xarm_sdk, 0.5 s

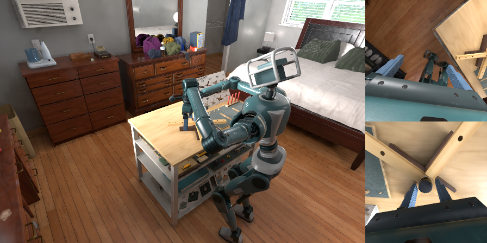R 516 -57 107, 0 -1 -100, -4 100 -1, 45. L 309 382 388, 0 0 -100, 39 -92 0, 110. Base. Camera -181 1126 978, 48 -68 -55, -81 -59 3
right.set_servo_cartesian([516.2, -57.2, 107.0, -179.2, -0.2, -177.9])
right.set_gripper_position(351)
left.set_servo_cartesian([309.4, 381.5, 387.6, 179.9, 0.1, 22.9])
left.set_gripper_position(850)
base.move(0.0, 0.0, 0.0)

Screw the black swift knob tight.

right.set_servo_cartesian([516.6, -57.4, 107.3, -179.7, -0.7, -148.4])
right.set_gripper_position(32)
left.set_servo_cartesian([309.3, 381.6, 387.0, 179.9, 0.1, 22.9])
base.move(0.0, 0.2, 0.0)
